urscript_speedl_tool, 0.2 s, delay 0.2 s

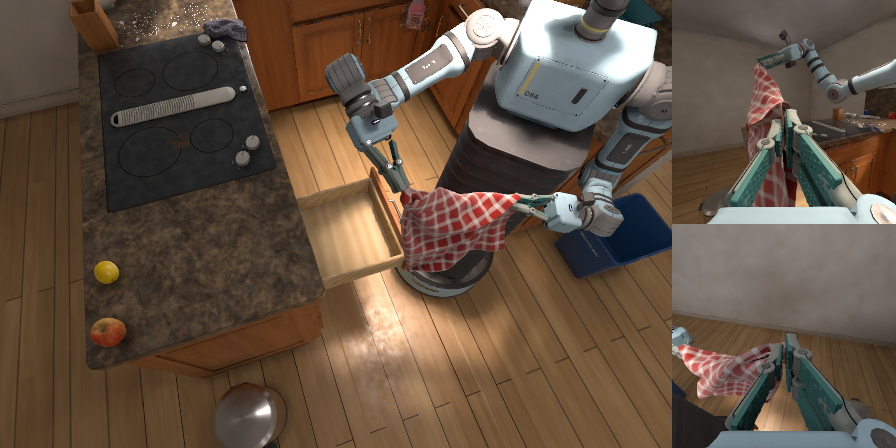R 123 601 385, 46 42 -78, -86 -1 -51, 3. L 423 754 423, -98 -18 11, 11 -1 99, 3. Camera 1970, 0 90 44, 100 0 0

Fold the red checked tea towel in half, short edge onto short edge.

speedl(in_tool([-0.232, -0.012, 0.103, 0.00, -0.01, 0.01]), a=5) # right
rq_move(243) # right
speedl(in_tool([-0.250, 0.007, -0.060, -0.01, 0.00, 0.00]), a=5) # left
rq_move(255) # left
